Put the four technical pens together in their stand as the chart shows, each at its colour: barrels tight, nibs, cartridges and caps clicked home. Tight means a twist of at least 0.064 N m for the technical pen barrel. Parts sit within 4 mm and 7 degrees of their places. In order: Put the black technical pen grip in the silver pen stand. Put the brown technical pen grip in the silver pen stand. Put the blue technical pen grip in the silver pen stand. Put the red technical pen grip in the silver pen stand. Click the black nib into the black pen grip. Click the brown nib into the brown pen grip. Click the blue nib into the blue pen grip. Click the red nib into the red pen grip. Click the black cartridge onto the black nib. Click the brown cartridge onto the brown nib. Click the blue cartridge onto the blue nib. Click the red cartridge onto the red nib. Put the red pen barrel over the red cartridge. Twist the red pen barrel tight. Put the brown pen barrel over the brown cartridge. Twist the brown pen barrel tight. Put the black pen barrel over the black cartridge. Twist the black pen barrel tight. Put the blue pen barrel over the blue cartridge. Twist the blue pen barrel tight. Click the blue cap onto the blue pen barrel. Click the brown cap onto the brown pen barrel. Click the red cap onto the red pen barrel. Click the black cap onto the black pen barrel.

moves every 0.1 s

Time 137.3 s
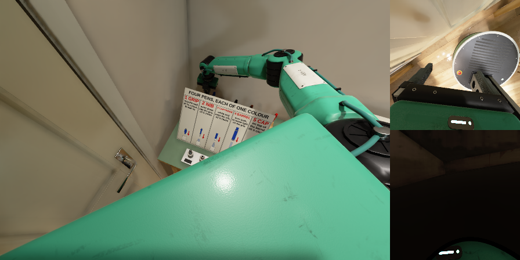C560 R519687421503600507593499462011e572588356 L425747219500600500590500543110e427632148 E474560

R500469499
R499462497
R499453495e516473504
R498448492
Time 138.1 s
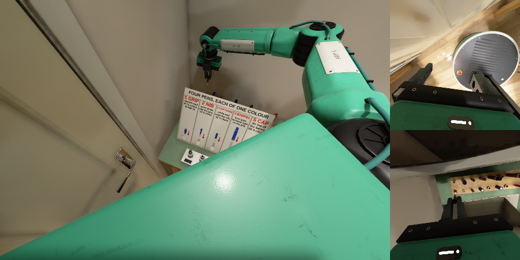C560 R517649416503600507593500462011e587568357 L425747219500600500590500543110e427632148 E474560

R498449481500502500500
R498451477499503500500
R498454471499505500500
R498458466499507500500
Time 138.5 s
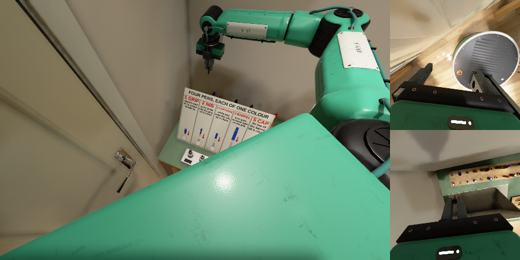C560 R516628407503600507591500458011e594560355 L425747219500600500590500543110e427632148 E474560

R498467460500510499500
R498474455500512500500e512487495
R498483448499513500500
R499490444499515500500
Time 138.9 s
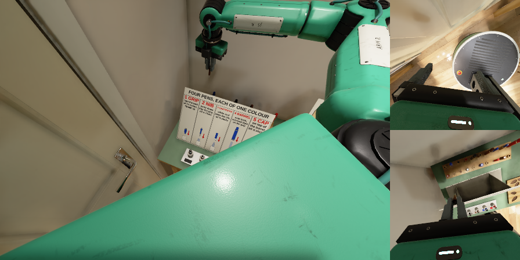C560 R516617392504600507584500446011e600555352 L425747219500600500590500543110e427632148 E474560

R497497442499517500500
R496503443499518500500
R496511446499518500500
R497517449499518500500
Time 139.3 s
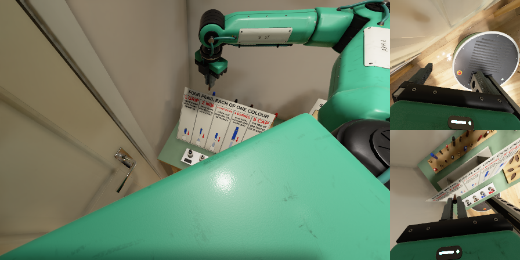C560 R515617368506600506569500427011e603556351 L425747219500600500590500543110e427632148 E474560

R498521452499518500500
R498524453500518500500e495511502
R497528455500518500500e491512504
R496530456500517500500
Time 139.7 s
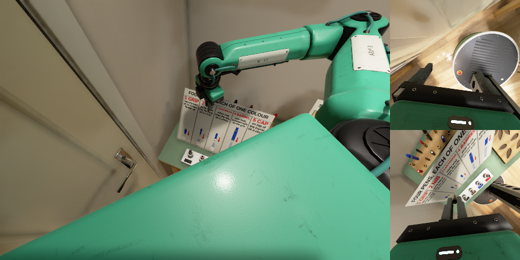C560 R513629347507600504545500410011e601562352 L425748219500600500590500543110e427632149 E474560

R496535458499516500500
R495537460500514500500
R495541464500512500500
R494544467500511501500
